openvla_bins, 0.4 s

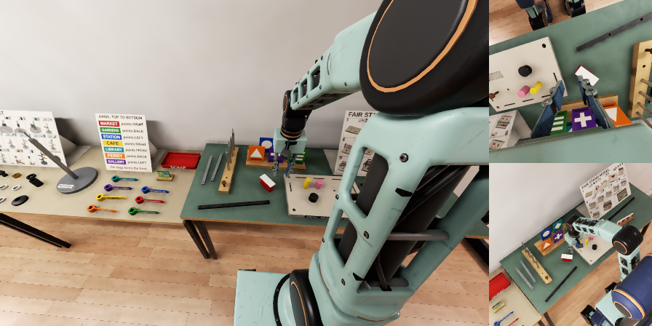R 147 33 640, 2 69 73, -100 -4 6, 34. Base. Camera 618, 0 -70 -72

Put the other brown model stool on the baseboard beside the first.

41 128 134 126 128 128 63 128 128 128
